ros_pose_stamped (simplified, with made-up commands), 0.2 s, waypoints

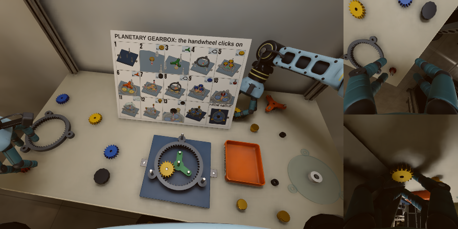R 478 -246 30, -39 34 -86, -57 -82 -6, 41, tips 19 -26 130, 19 31 131, -19 8 126, -19 -7 126. L 292 367 135, 0 0 -100, -94 -34 0, 56, tips 18 36 131, 19 -36 131, -19 -36 131, -19 36 131. Base. Head -1 56. Camera 125 -1 540, 56 -1 -83, -2 -100 0
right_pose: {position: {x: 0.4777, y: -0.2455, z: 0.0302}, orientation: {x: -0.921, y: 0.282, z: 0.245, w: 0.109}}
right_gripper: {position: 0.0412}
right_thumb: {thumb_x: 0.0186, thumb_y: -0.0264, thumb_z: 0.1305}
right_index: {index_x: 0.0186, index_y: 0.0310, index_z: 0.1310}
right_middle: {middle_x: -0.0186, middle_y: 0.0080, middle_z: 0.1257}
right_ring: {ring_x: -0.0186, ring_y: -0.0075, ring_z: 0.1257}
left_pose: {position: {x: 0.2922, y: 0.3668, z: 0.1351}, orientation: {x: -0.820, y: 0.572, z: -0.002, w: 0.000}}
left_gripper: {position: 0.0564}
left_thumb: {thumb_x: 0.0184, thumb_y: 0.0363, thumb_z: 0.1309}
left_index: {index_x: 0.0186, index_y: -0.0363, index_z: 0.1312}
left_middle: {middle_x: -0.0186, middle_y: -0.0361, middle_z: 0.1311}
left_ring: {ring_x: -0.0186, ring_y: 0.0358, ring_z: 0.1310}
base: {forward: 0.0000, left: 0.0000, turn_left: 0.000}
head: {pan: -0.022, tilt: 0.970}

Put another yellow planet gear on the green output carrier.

right_pose: {position: {x: 0.4789, y: -0.2639, z: 0.0504}, orientation: {x: -0.921, y: 0.281, z: 0.245, w: 0.110}}
right_gripper: {position: 0.0266}
right_thumb: {thumb_x: 0.0186, thumb_y: -0.0194, thumb_z: 0.1294}
right_index: {index_x: 0.0186, index_y: 0.0190, index_z: 0.1290}
right_middle: {middle_x: -0.0186, middle_y: 0.0179, middle_z: 0.1296}
right_ring: {ring_x: -0.0186, ring_y: -0.0174, ring_z: 0.1296}
left_pose: {position: {x: 0.2916, y: 0.3669, z: 0.1353}, orientation: {x: -0.820, y: 0.572, z: -0.002, w: 0.001}}
left_gripper: {position: 0.0561}
left_thumb: {thumb_x: 0.0184, thumb_y: 0.0365, thumb_z: 0.1315}
left_index: {index_x: 0.0186, index_y: -0.0364, index_z: 0.1314}
left_middle: {middle_x: -0.0186, middle_y: -0.0356, middle_z: 0.1313}
left_ring: {ring_x: -0.0186, ring_y: 0.0355, ring_z: 0.1312}
base: {forward: 0.0000, left: 0.0001, turn_left: 0.000}
